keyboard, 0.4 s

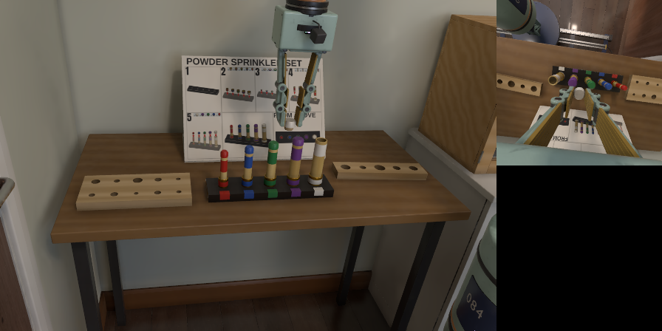R 125 364 919, -2 100 0, -99 -2 -17, 29. Base. Camera 1368, 3 48 87, 100 -6 0

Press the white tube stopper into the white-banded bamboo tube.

> d68 r4 s4 x29
